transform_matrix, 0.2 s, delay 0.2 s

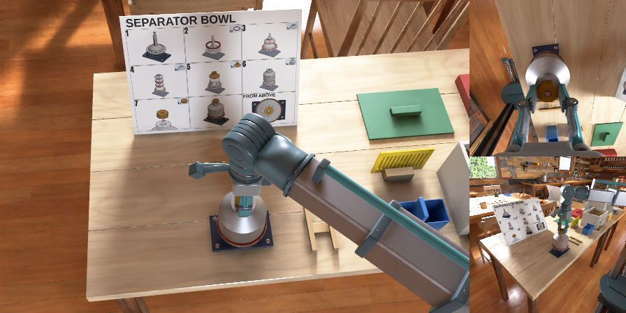R 557 -482 970, 0 0 -100, -9 -100 0, 36. Camera 652 -24 1942, -8 -50 -86, -99 11 2
matrix: 0.996 -0.085 -0.005 0.557 -0.085 -0.996 -0.001 -0.482 -0.005 0.001 -1.000 0.970; gripper: 0.036

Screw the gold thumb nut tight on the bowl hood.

matrix: 0.996 -0.087 -0.005 0.557 -0.087 -0.996 -0.001 -0.482 -0.005 0.001 -1.000 0.970; gripper: 0.070
